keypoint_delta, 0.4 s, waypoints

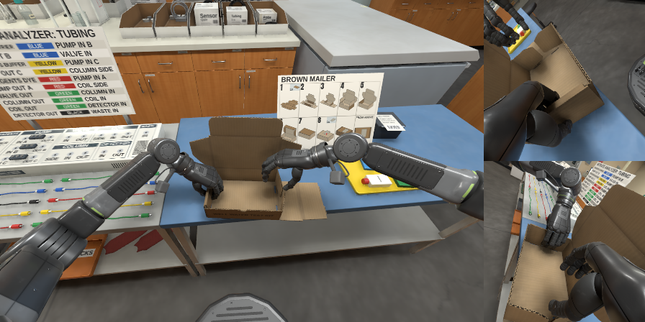R 104 479 352, -28 96 -5, -90 -25 36, 50, tips 15 13 125, 21 78 125, 4 78 126, -13 79 121, -28 81 109. L -114 572 364, -3 100 0, -100 -3 2, 4, tips 16 -44 122, 20 -63 124, 4 -64 124, -12 -64 120, -27 -64 109. Base. Head -3 46. Camera 1399, 0 74 67, 100 0 0

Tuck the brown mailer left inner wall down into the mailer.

R495500504496498473479489492t500494500i500506500m500506500r500506500l500505500 L499506500504500498495500498t501479490i500513496m500506498r500503499l500501500 E499500
